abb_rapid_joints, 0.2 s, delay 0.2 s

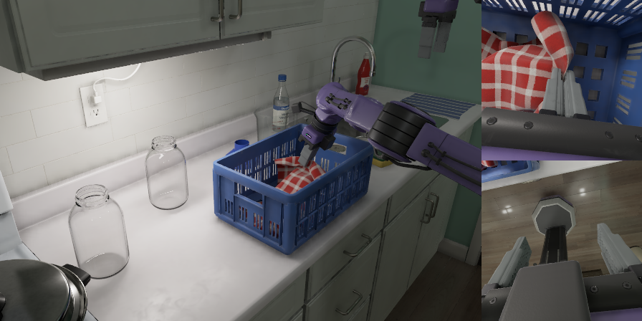R joints 158 23 48 75 101 131 168, 461 -165 431, 0 0 -100, 0 -100 0, 94. L joints 107 7 64 58 80 76 25, 683 38 122, 37 -2 -93, -6 -100 -1, 5. Torso joints 784. Camera 113 924 620, 61 -66 -43, -73 -68 0
T_ROB_R: MoveAbsJ [158.1,22.6,48.0,75.0,100.5,130.6,168.0], vmax, fine, tool0;
T_ROB_R: g_MoveTo 94.0;
T_ROB_L: MoveAbsJ [107.4,7.1,63.5,58.4,80.5,75.5,25.3], vmax, fine, tool0;
T_ROB_L: g_MoveTo 5.0;
Set_torso [784.5];

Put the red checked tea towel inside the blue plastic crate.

T_ROB_L: MoveAbsJ [99.0,-0.2,62.8,51.6,78.3,69.8,29.5], vmax, fine, tool0;
T_ROB_L: g_MoveTo 0.0;
